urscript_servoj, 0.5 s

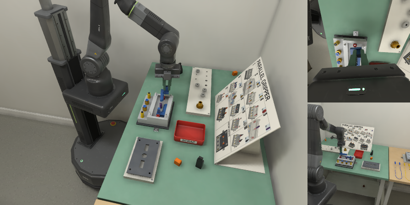R joints -11 23 99 0 58 78, 464 17 120, 0 1 -100, 92 39 1, 11. Torso joints 430. Base. Camera 773 -735 774, -33 65 -68, 89 45 -1
servoj([-0.2005, 0.3936, 1.7336, 0.0078, 1.0087, 1.3624])
rq_move(230)
set_torso([0.430])
set_base([0.000, 0.000, 0.0000])

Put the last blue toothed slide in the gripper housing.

servoj([-0.1512, 0.4096, 1.7831, 0.0056, 0.9457, 1.4699])
rq_move(255)
